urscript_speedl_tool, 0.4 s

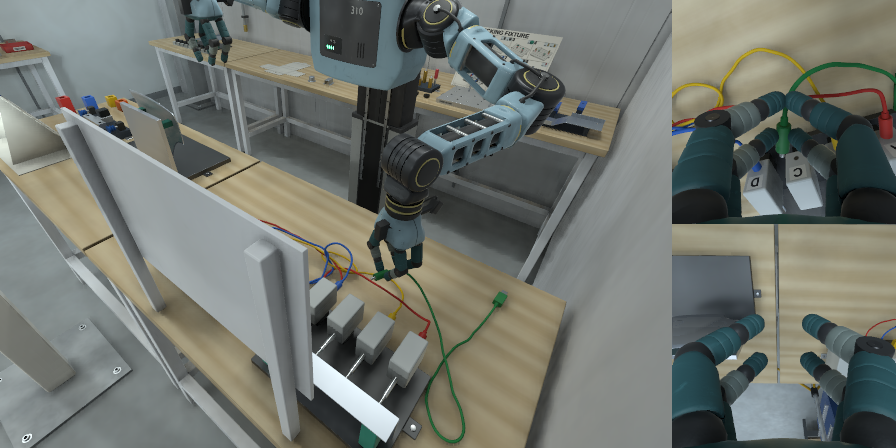R -301 212 896, 0 100 0, 80 0 -60, 29, tips 19 -23 131, 19 22 131, -19 23 131, -19 -23 131. L 116 458 431, 0 100 0, 53 0 -85, 0, tips 19 8 129, 19 -6 129, -19 -12 131, -19 11 131. Base. Camera 1360, 1 64 77, 100 -2 0

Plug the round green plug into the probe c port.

speedl(in_tool([0.000, 0.000, 0.000, 0.00, 0.00, 0.00]), a=5) # right
rq_move(188) # right
set_thumb([0.000, 0.000, 0.000]) # right
set_index([0.000, 0.000, 0.000]) # right
set_middle([0.000, 0.000, 0.000]) # right
set_ring([0.000, 0.000, 0.000]) # right
speedl(in_tool([-0.043, -0.010, 0.050, 0.01, 0.01, -0.64]), a=5) # left
rq_move(255) # left
set_thumb([0.000, 0.000, 0.000]) # left
set_index([0.000, 0.000, 0.000]) # left
set_middle([0.000, 0.000, 0.000]) # left
set_ring([0.000, 0.000, 0.000]) # left
set_base([0.000, 0.000, 0.000])
